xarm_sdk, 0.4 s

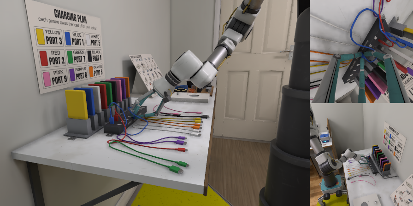R 529 -157 34, 71 0 -71, 71 0 71, 10, tips 0 -5 199, 10 10 199, -11 9 199. Base. Camera 214 562 286, 30 -92 -25, -95 -30 -2
arm.set_servo_cartesian([528.9, -157.2, 33.9, 135.1, -0.1, 90.0])
arm.set_gripper_position(47)
arm.move_thumb(0.0, -5.2, 199.1)
arm.move_index(10.5, 9.6, 199.2)
arm.move_middle(-10.7, 9.3, 199.0)
base.move(0.0, 0.0, 0.0)

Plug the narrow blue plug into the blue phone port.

arm.set_servo_cartesian([535.3, -157.5, 34.7, 135.0, -0.1, 89.9])
arm.set_gripper_position(0)
arm.move_thumb(0.0, 2.3, 195.9)
arm.move_index(9.1, -3.3, 200.4)
arm.move_middle(-9.3, -2.4, 200.3)
base.move(-0.1, 0.0, 0.0)
